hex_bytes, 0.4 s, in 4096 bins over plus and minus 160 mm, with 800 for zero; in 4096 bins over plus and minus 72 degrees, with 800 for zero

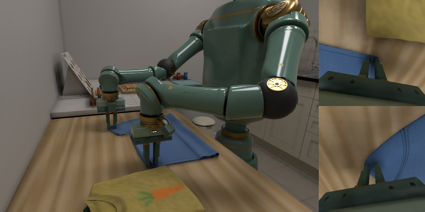R -198 332 800, -1 100 0, 95 1 32, 15. L -19 332 530, 0 100 0, -95 0 -32, 15. Base. Camera 347, 0 29 96, 100 -2 0

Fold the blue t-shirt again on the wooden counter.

7F382F7F28068037FFEC97F97C3801800800800ECA800800800
